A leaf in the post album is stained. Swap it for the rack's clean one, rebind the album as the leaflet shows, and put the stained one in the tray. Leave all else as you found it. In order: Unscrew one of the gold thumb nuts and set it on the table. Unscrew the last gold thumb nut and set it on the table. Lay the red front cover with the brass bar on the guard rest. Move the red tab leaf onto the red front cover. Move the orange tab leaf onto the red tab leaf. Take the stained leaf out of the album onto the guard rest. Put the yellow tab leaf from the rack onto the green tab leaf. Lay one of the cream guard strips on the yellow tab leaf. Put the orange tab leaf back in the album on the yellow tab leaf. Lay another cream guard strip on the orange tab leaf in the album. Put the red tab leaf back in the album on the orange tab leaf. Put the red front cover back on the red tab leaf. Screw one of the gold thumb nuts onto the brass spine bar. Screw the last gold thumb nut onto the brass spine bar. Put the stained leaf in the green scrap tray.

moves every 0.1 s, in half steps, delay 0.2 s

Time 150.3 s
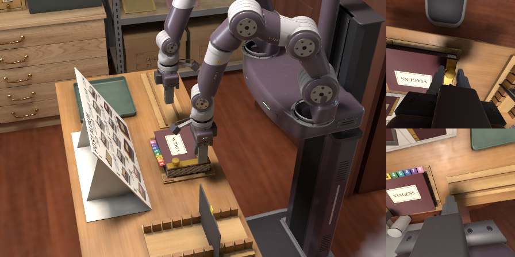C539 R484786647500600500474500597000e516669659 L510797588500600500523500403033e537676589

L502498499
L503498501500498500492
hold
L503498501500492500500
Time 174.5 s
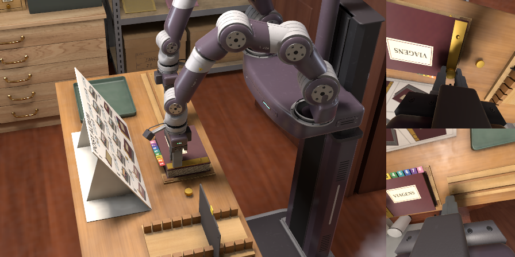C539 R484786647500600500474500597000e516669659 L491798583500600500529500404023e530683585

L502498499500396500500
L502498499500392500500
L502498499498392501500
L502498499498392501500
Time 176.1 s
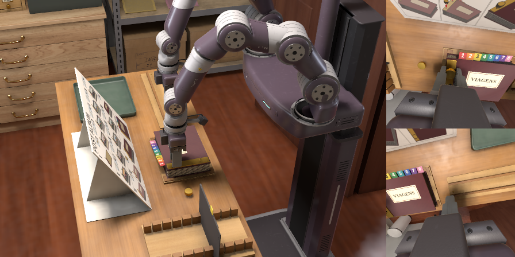C539 R484786647500600500474500597000e516669659 L490798583500600500480500598023e530683585

L503498501499392498500
L503498501500392500500
L503498501498392501500
L503498501500394500500
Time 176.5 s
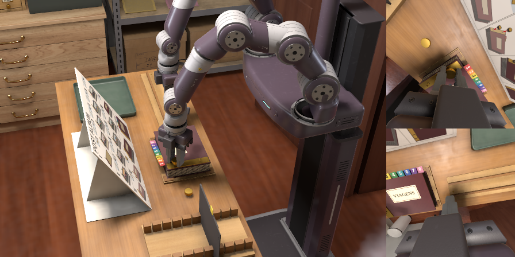C539 R484786647500600500474500597000e516669659 L490798583500600500409500542023e530683585

L503498501500392500500
L503498501500392500500
L503498501500392500500
L503498501498392501500
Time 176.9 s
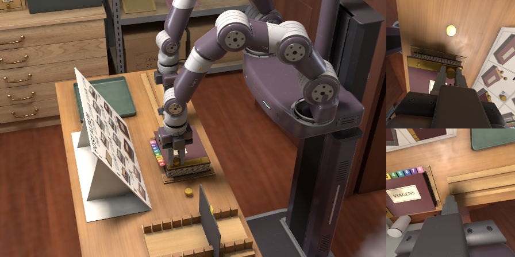C539 R484786647500600500474500597000e516669660 L491798583500600500408500461023e530683585

L503498501498394501500
L503498501500400500500
L503498501500440500500
L503498501499480498500
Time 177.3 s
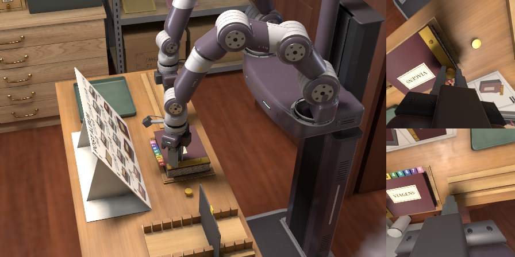C539 R484786647500600500474500597000e516669660 L491797583500600500457500410023e530683585

hold
hold
L502498499500502500514
L502498499500502500510
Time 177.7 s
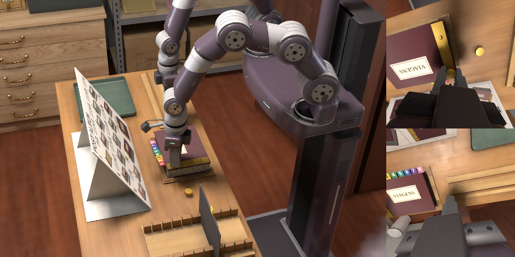C539 R484786647500600500474500597000e516669660 L491797583500600500484500401023e530683585

L501498502
hold
L502498499498506501500
L502498499500546500500
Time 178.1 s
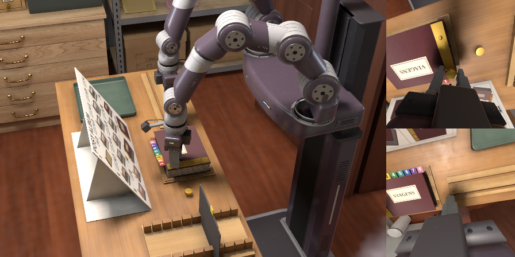C539 R484786647500600500474500597000e516669660 L491797583500600500483500401033e530683585

L503498501500588500500
L502498499501604502500
L502498499502606499500
L503498501502608499500
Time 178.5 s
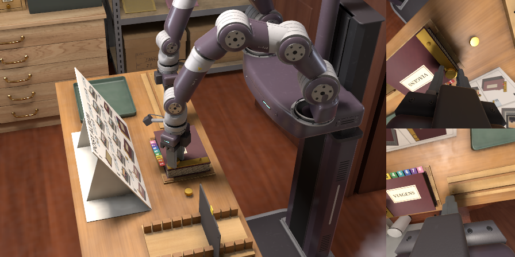C539 R484786647500600500474500597000e516669660 L491797583500600499442499419033e530683586

L501500502500608500500
L502500499500608500500
L503498501502606499500
L503498501502606499500
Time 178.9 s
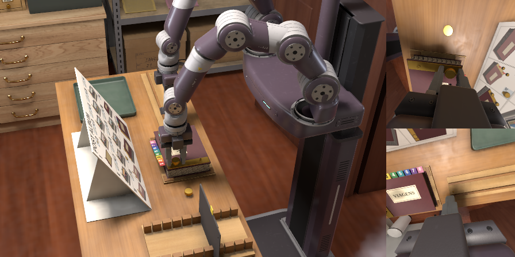C539 R484786647500600500474500597000e516669660 L490798583500600499401500489033e530683586

L502498499500606500500
L502498499500608500500
L503498501502608499500
L503498501502608499500
